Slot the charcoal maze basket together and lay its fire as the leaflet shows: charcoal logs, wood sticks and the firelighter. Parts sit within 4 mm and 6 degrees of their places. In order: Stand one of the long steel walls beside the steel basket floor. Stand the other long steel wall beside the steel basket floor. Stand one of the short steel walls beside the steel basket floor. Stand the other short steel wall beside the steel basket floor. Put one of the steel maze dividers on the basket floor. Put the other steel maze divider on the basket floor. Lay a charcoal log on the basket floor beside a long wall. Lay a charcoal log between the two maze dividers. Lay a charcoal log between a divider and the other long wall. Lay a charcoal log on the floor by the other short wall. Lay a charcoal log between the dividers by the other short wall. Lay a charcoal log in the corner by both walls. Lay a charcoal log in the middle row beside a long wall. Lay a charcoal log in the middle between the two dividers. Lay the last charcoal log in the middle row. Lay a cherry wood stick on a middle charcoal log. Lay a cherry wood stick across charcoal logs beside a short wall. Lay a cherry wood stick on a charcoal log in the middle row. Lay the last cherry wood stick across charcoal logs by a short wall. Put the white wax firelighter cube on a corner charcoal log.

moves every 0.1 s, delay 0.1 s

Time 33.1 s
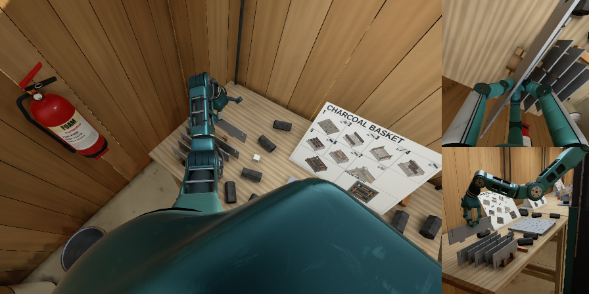C559 R500660380499600500438500421000t500489652i506503651m495503651e492619302

R500494499
hold
R501497499
hold
R500497500
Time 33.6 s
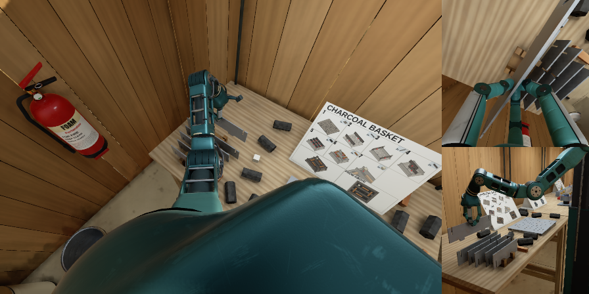C559 R500659380499600500438500421000t500489652i506503651m495503651e493619303

B495500499
R499497499 B485500499
B474500500
B464500500
B455500500
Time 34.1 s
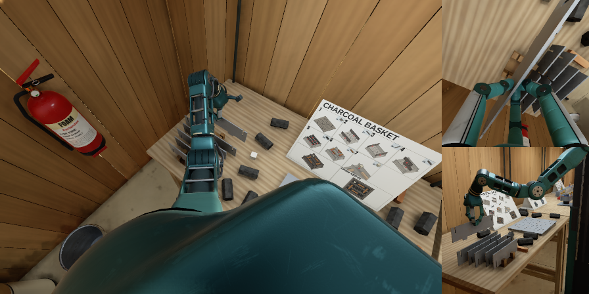C559 R500659380500600500438500421000t500489652i506503651m495503651e493619302

B446500500
B440500500
B435500500
B432500500
B430500500
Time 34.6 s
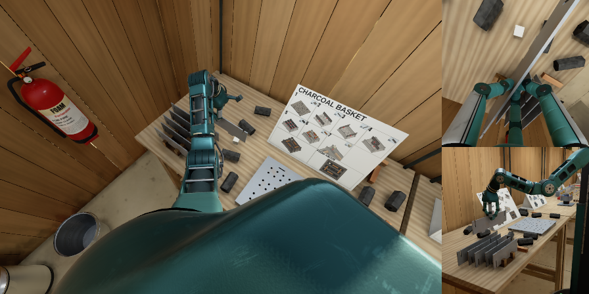C559 R500659380499600500438500421000t500489652i506503651m495503651e493619302

B430500500
B431500500
B435500500
R499498500 B441500500
B448500500
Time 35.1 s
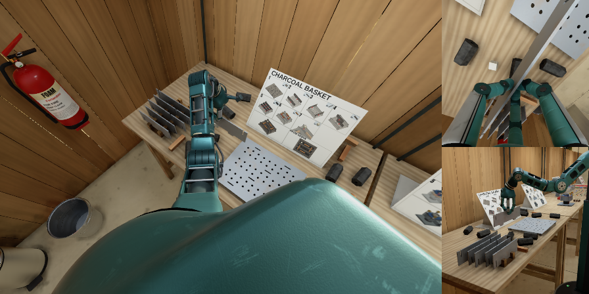C559 R500659381499600501438500421000t500489652i506503651m495503651e492619303

B456500500
B465500500
B475500500
B486500500
hold
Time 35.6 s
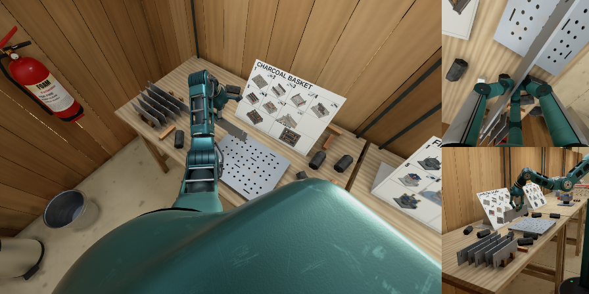C559 R499659381499600501438500421000t500489652i506503651m495503651e491619304

hold
hold
hold
hold
hold
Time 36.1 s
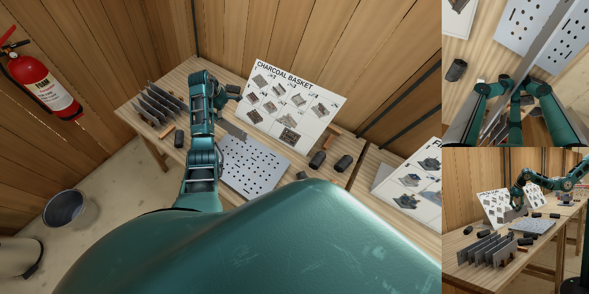C559 R500659380499600500438500421000t500489652i506503651m495503651e493619302

hold
hold
hold
R503498499
R508499497
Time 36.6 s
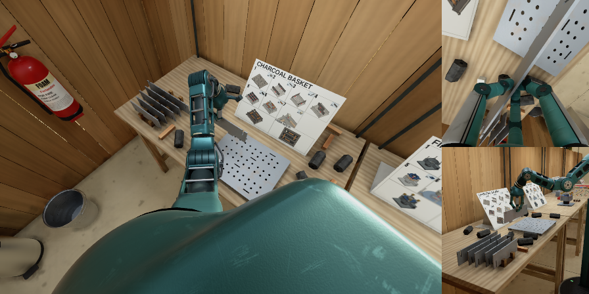C559 R500659380499600500438500421000t500489652i506503651m495503651e493619302

R516500495
R522501494
R530502493500500499500
R535504492
R538504492500500499500
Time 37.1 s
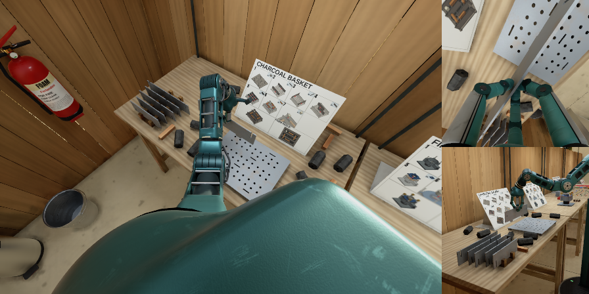C559 R513662378500600500438500421000t500489652i506503651m495503651e499622300

R539504492501500499500
R540504491501500499500
R540504490
R539504491500501499500
R538506490500501498500
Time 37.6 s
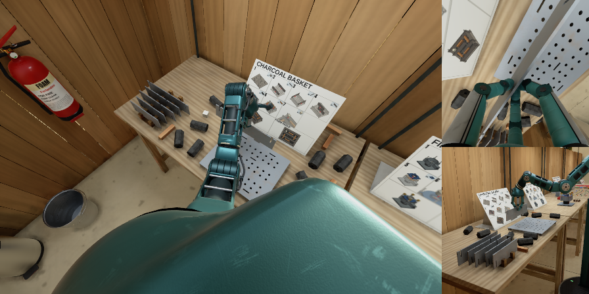C559 R534665373501600501438501422000t500489652i506503651m495503651e508624297

R535509489
R531512488
R523513488
R516513489
R510509492
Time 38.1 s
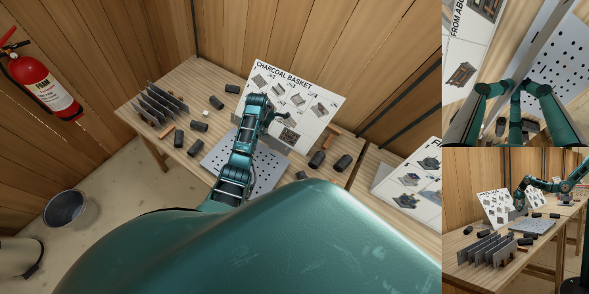C559 R548673368502600501438502422000t500489652i506503651m495503651e514626292

R506505494
hold
hold
hold
hold
hold
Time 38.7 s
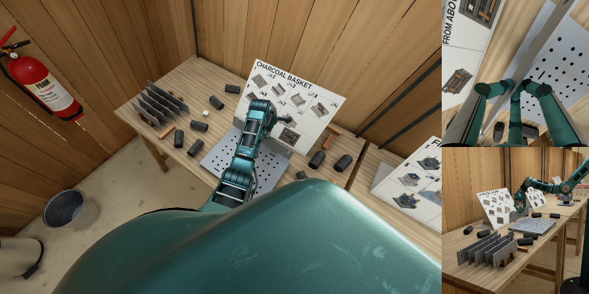C559 R549674367503600501438502422000t500489652i506503651m495503651e515627291

R499497499
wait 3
R500499499
R499501498
R499504497
R498506497501499499500
R499507497
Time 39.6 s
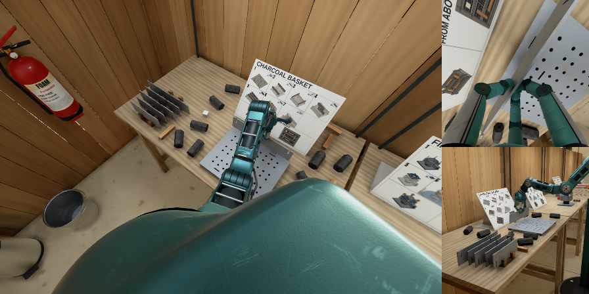C559 R549676366503600501438502422000t500489652i506503651m495503651e514628290

R498507497
R499504498500500499500
R499502499
hold
R499498499
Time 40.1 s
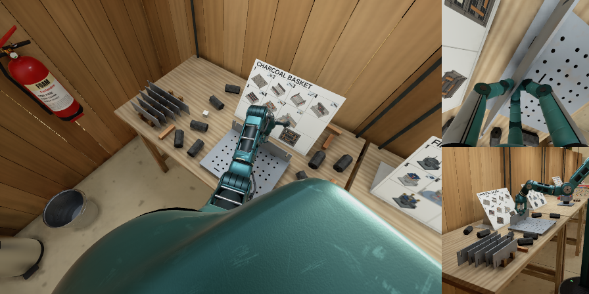C559 R549680365504600501438503421000t500489652i506503651m495503651e513629289

hold
hold
hold
hold
R500499500
R500501499
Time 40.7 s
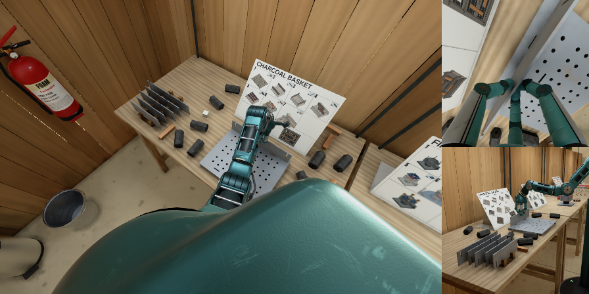C559 R549680365504600501438503421000t500489652i506503651m495503651e513629289

R500501499501500500500
R500500499
R500499500
hold
hold
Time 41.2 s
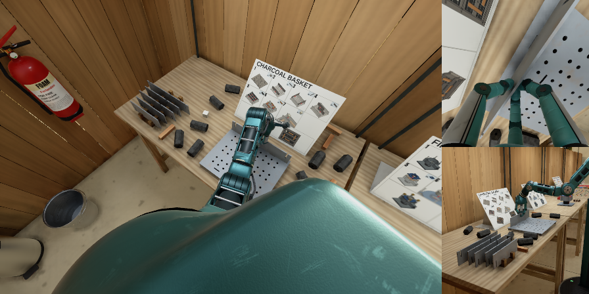C559 R549682365504600502438504421000t500489652i506503651m495503651e513630288

hold
R499498499
R499499499
R499500499
R500500500
R500501500
R500501500
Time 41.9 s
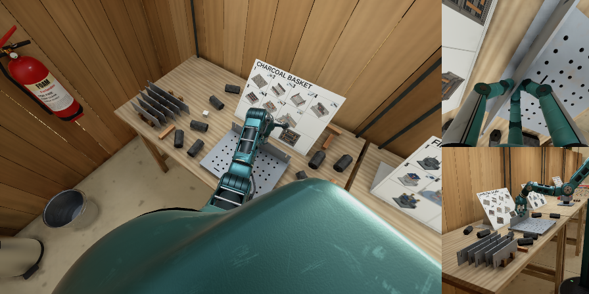C559 R549683365504600502438503421000t500489652i506503651m495503651e513630288

hold
R500500499499500500500
hold
R500500500
hold
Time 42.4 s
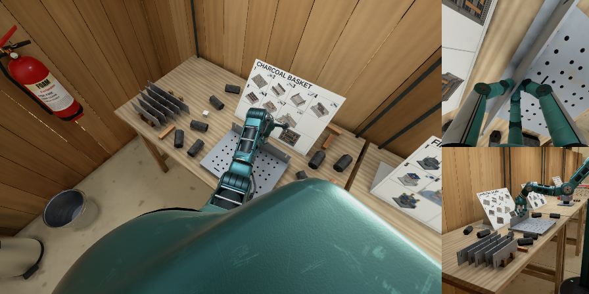C559 R549683366504600501438503421000t500489652i505503651m495503651e514629289

hold
R499501499
hold
R500502499
R500503500
hold
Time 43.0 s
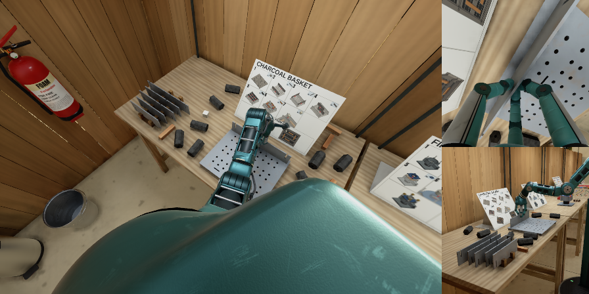C559 R549683366504600501438503421000t500489652i505503651m495503651e514629289

hold
Rt500519489i480488485m520489485
R500502499t500507497i493496496m507496496
Rt500499500i501500500m499500500
R500501499t500499500
Rt500499500i501501500m499501500
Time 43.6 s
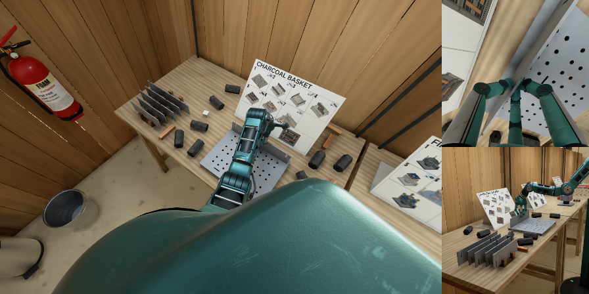C559 R549683366504600501438503421004t500486653i507504652m493504652e514629289

R500501500t500499499i501501499m498501499
Rt500495499i506503500m494503500
Rt500489499i512507500m488507501
Rt500491499i512507500
Rt500497500i507504501m493504501
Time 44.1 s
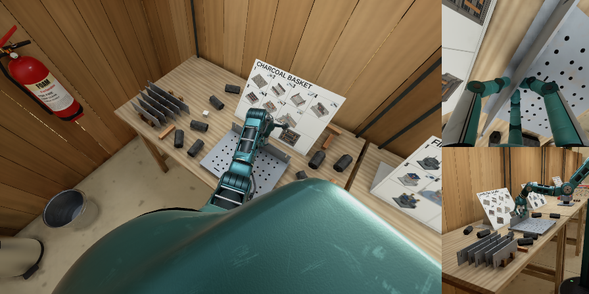C559 R549684366504600501438503421025t500477652i517510652m483510652e513629289

hold
R500500500
hold
hold
R500497500
R500492500
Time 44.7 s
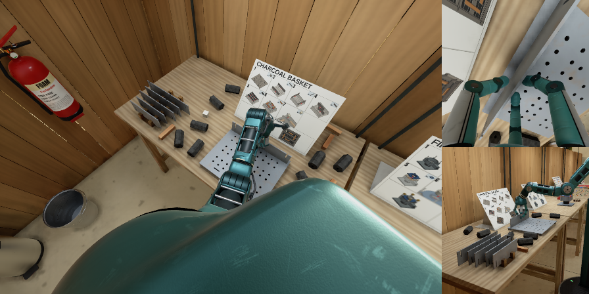C559 R549683366504600501438503421028t500478652i519511653m481511652e514629289

R500485500
R498479501
R491477502
R482478503
R473483503
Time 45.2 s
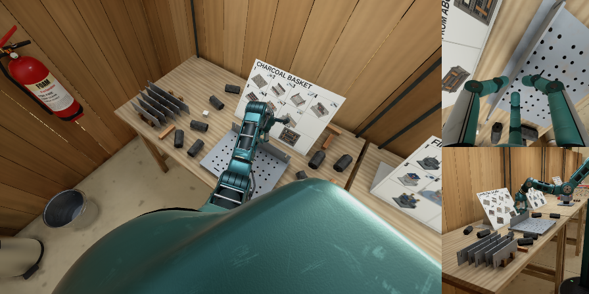C559 R545673366504600501438503421028t500478652i519511653m481511652e512629290

R467487504500500501500
R461492505
R458496505499500501500
R456498506499500502500
R456497506
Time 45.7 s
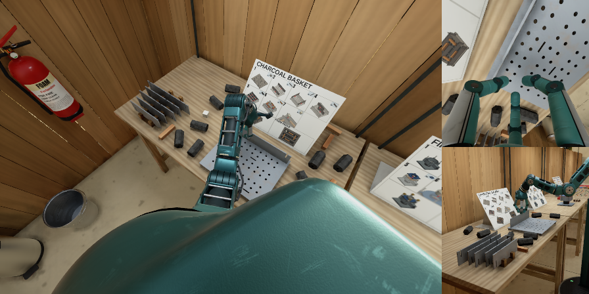C559 R525669369502600501438502421028t500478652i519511653m481511652e504629292

R456497506
R456496506499500501500
R457496506
R459496506500501502500
R466497504
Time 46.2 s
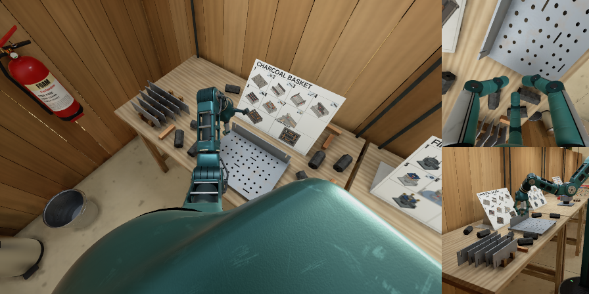C559 R503668372500600500438500422028t500478652i519511653m481511652e494627295

R473497503500500501500
R482498503
R489499502
hold
hold
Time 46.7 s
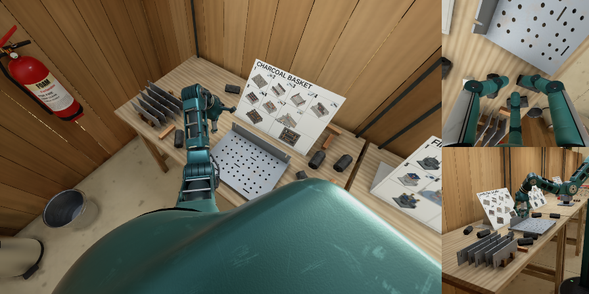C559 R494667374500600500438500422028t500478652i519511653m481511652e490626296

hold
B502500500
B509500500
B520500500
B531500500
B541500500
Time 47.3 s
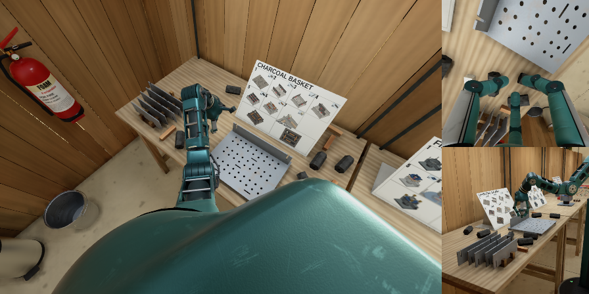C559 R493666374499600500438500422028t500478652i519511653m481511652e487626299

B550500500
B557500500
B563500500
B567500500
B570500500
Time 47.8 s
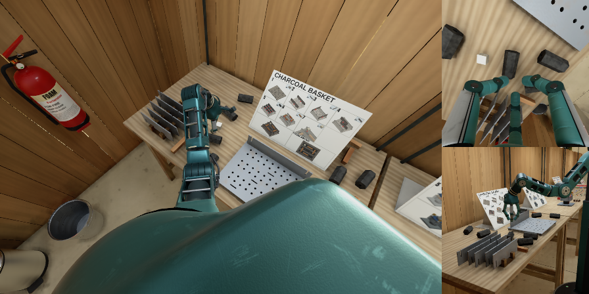C559 R494667374499600500438500422028t500478652i519511653m481511652e487626299

B570500500
B569500500
B567500500
B562500500
B556500500
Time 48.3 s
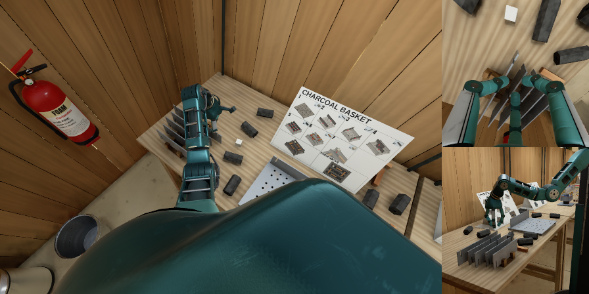C559 R494667373499600500438500422028t500478652i519511653m481511652e488626298

B548500500
R501499498 B540500500
B530500500
B520500500
hold
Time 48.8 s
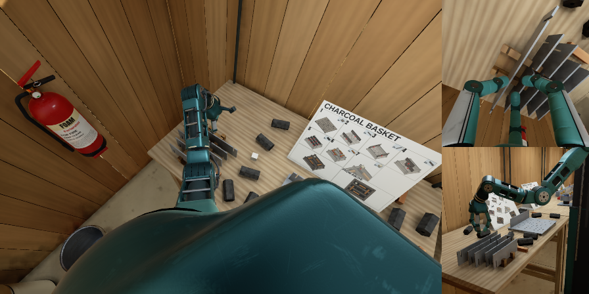C559 R494667373500600500438500422028t500478652i519511653m481511652e490626296

hold
hold
hold
hold
hold
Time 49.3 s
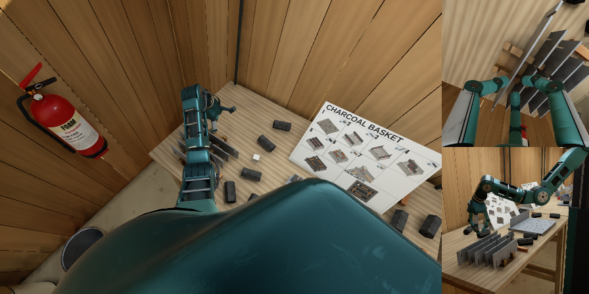C559 R494667374499600500438500422028t500478652i519511653m481511652e489626297

hold
hold
hold
hold
hold
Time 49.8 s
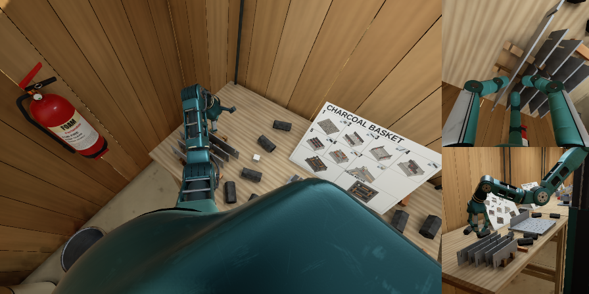C559 R494667374499600500438500422028t500478652i519511653m481511652e489626296

R499503500
R499506499
R500512498
R500517497
R500521497
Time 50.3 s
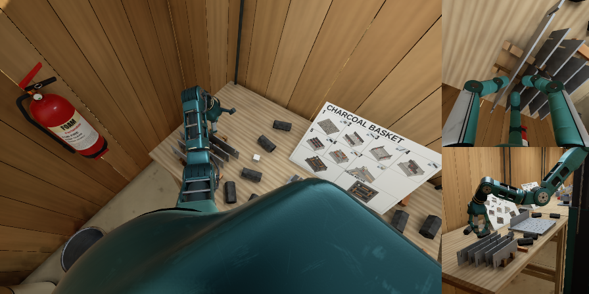C559 R494670373499600500438500422028t500478652i519511653m481511652e490627295

R499523497500500499500
R499522498
R500519499
R500514500
R501511500
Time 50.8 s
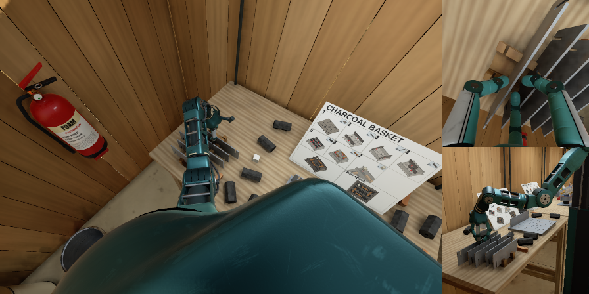C559 R494681372500600500438500422028t500478652i519511653m481511652e490629293

R500507500
R500505500
hold
hold
hold
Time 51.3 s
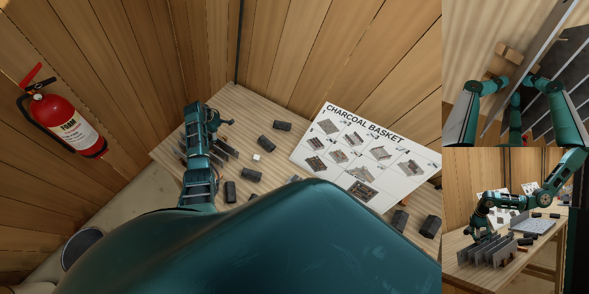C559 R494684372500600500438500422028t500478652i519511653m481511652e490629293

Rt500505500i495497500m504498500
hold
Rt500505500i495497500m504498500
Rt500505500i495497500m504497500
Rt500504500i495497500m504498500
Rt500505500i495497500m504497500
